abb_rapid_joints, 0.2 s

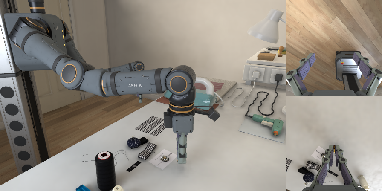R joints 51 40 41 25 -95 -19, 557 -579 780, 5 -1 -100, -18 -98 0, 5. L joints 22 0 80 0 -101 0, 532 216 652, 0 0 -100, 0 -100 0, 106. Torso joints 590. Camera 384 -1044 1148, 13 93 -35, 99 -14 -2
T_ROB_R: MoveAbsJ [51.2,39.7,40.5,24.7,-95.1,-19.0], vmax, fine, tool0;
T_ROB_R: g_MoveTo 4.7;
T_ROB_L: MoveAbsJ [21.7,0.0,79.8,0.0,-101.5,0.1], vmax, fine, tool0;
T_ROB_L: g_MoveTo 106.0;
Set_torso [590.0];

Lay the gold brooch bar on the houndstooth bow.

T_ROB_R: MoveAbsJ [47.2,41.2,48.2,28.4,-99.1,-22.7], vmax, fine, tool0;
T_ROB_R: g_MoveTo 4.9;
